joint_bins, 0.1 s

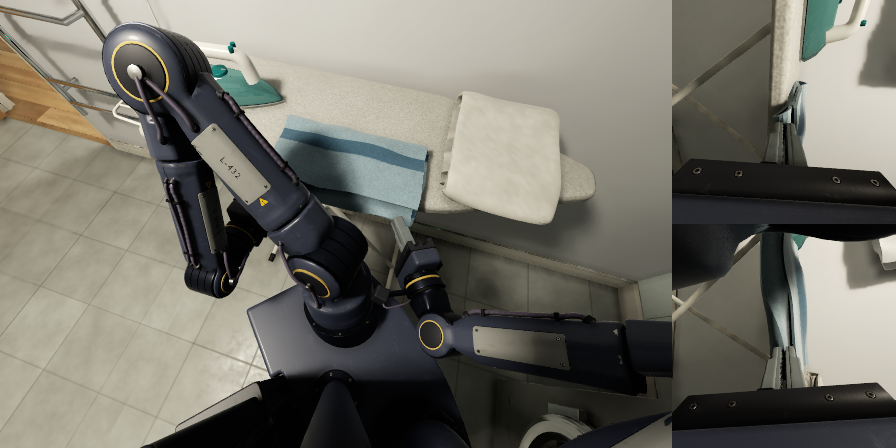R joints -28 61 32 137 -10 -66 -125, 230 221 893, 26 95 -15, 12 12 99, 4. L joints 126 31 -35 143 69 114 -101, 27 426 893, 72 68 -17, 12 12 99, 3. Torso joints 408. Camera -1 57 1404, 20 39 -90, 89 -46 0

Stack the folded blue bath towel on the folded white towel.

128 128 128 129 128 127 128 12 129 129 128 128 127 128 127 12 128
